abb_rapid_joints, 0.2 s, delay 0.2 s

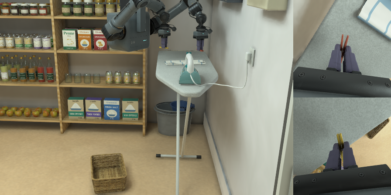R joints 132 3 -92 118 -68 36 25, 271 63 965, 0 0 -100, 11 -99 0, 12. L joints 133 26 -123 98 -73 35 -50, 502 173 960, 1 0 -100, -43 -90 0, 12. Torso joints 396. Base. Camera 1702 -1890 1383, -60 73 -32, 77 63 1
T_ROB_R: MoveAbsJ [132.0,2.7,-92.0,117.9,-67.6,36.4,25.4], vmax, fine, tool0;
T_ROB_R: g_MoveTo 11.5;
T_ROB_L: MoveAbsJ [133.0,26.3,-123.3,98.3,-73.0,35.3,-49.7], vmax, fine, tool0;
T_ROB_L: g_MoveTo 11.6;
Set_torso [395.6];
Set_base [0.0,0.0,0.0];

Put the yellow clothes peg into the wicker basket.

T_ROB_R: MoveAbsJ [134.0,12.8,-96.3,122.8,-67.9,37.6,7.7], vmax, fine, tool0;
T_ROB_R: g_MoveTo 8.7;
T_ROB_L: MoveAbsJ [137.3,29.0,-122.2,107.0,-71.7,36.5,-30.7], vmax, fine, tool0;
T_ROB_L: g_MoveTo 8.6;
Set_base [0.1,-0.1,0.0];
